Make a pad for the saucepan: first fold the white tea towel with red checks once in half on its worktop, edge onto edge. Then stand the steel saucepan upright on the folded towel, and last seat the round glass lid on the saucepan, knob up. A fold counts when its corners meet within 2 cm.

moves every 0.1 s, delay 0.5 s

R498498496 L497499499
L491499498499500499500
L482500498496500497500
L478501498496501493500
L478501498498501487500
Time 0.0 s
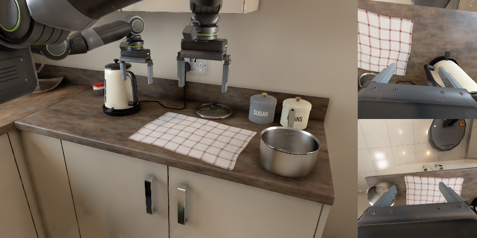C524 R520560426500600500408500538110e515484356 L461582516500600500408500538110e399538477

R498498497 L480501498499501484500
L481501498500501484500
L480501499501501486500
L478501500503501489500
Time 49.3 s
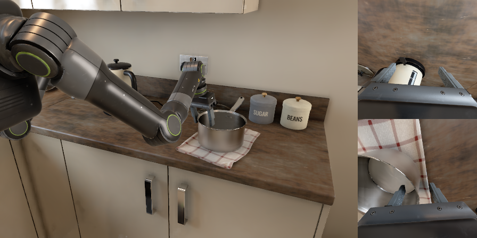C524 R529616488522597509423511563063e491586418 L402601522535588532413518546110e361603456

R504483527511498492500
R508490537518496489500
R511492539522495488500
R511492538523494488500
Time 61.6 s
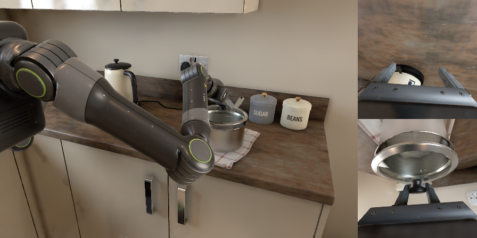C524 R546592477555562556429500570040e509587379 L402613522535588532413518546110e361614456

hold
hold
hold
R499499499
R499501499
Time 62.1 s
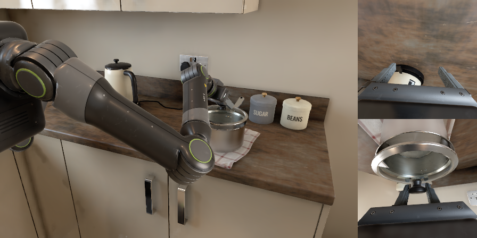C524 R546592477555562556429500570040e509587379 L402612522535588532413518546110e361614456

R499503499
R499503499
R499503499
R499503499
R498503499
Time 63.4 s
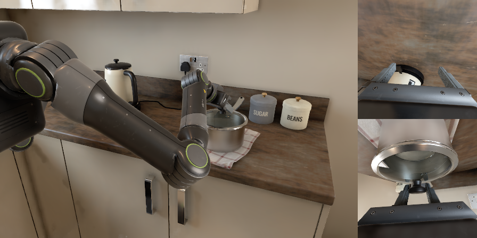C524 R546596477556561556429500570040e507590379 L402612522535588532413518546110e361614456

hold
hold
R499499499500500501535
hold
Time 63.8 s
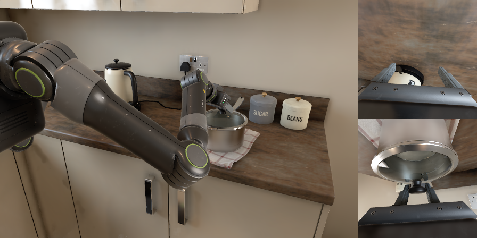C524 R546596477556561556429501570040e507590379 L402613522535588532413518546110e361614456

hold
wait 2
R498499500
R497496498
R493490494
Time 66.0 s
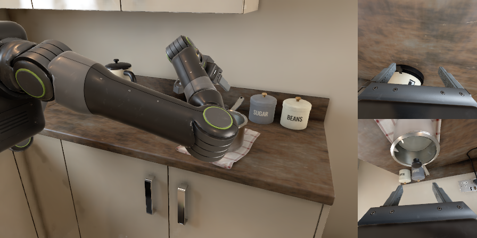C524 R536571466556562556429500571075e519565370 L402612522535588532413518546110e361614456

hold
hold
hold
hold
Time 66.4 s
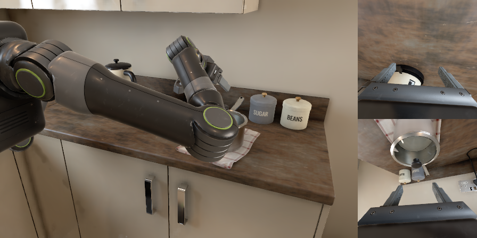C524 R536571467556562556429500570075e519565370 L402612522535588532413518546110e361614456

hold
hold
hold
hold
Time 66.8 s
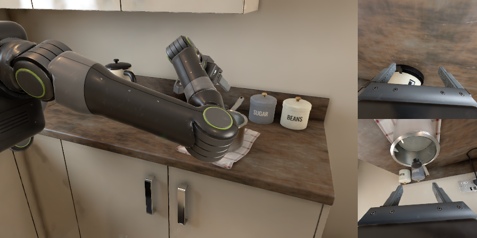C524 R536571467556562556429500570075e519565370 L402612522535588532413518546110e361614456

done
